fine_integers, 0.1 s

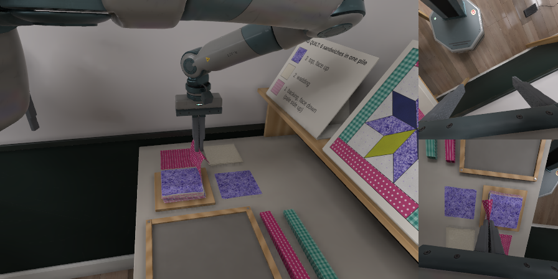R 489 -299 144, 0 0 -100, -31 95 0, 2. L 443 276 194, 0 0 -100, 0 100 0, 128. Base. Camera -222 -438 598, 85 13 -51, 15 -99 1
48887,-29947,14390,-4896,31003,12,215,44251,27625,19370,4,-31403,9,12800,0,0,0

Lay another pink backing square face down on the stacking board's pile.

46851,-31218,13500,-4908,31048,-2,228,44272,27647,19348,3,-31411,6,12800,0,3,4
